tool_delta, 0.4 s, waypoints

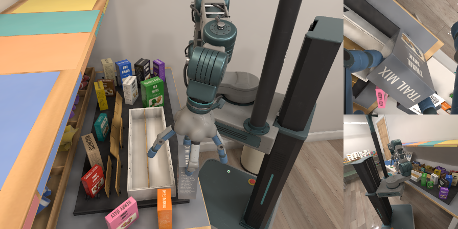R 39 491 445, -13 99 -4, 0 -4 -100, 75, tips 0 -47 157, 98 0 156, 0 48 157, -98 0 155. Base. Camera 704, -1 62 79, 100 1 0

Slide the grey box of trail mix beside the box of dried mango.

R523550544501494489486t500514497i500500500m500476494r500500500 B500500500
